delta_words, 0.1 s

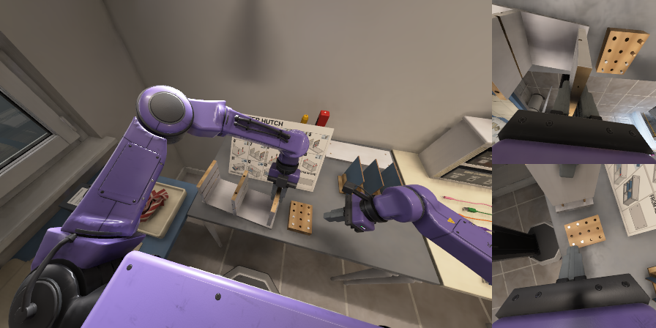R 274 531 194, -44 88 17, 37 1 93, 0. L 113 539 271, -11 94 -33, 93 -1 -36, 19. Base. Head 14 52. Camera 697, 0 79 61, 100 0 0

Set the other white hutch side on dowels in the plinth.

R right 0 L down 1 tipaway 0 close 19 B500500500
